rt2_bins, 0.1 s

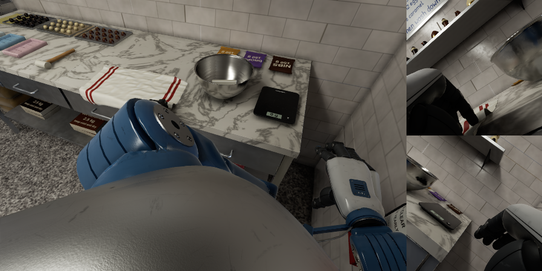R 525 244 58, 33 46 -82, 47 67 57, 136, tips 21 -15 175, 30 149 177, 6 149 178, -18 150 173, -40 147 146. L 188 761 -8, 47 60 -65, -33 -56 -76, 26, tips 21 -33 177, 22 -99 178, 9 -62 105, -14 -58 94, -30 -55 85. Camera 85 76 593, 26 62 -74, 92 -38 0

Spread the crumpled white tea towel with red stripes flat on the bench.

0 128 128 128 128 128 128 0 128 128 128 128 128 128 128 128 128 128 128 128 128 128 128 128 128 128 128 128 128 207 128 128 128 128 128 128 128 128 128 128 128 128 128 128 128
